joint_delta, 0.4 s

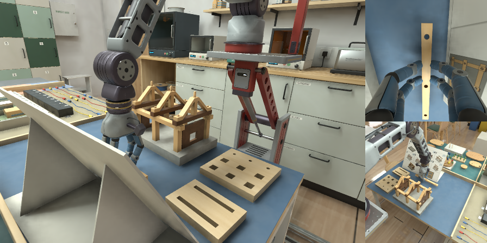R joints -2 74 73 0 32 0, 827 25 39, 0 0 -100, 100 4 0, 11, tips 19 -13 146, 18 15 146, -18 13 146, -18 -14 146. Torso joints 571. Base. Camera 1093 470 356, -70 -62 -36, -67 74 3

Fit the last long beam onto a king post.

R500414552500534500489t500525487i500466480m500464478r500535480
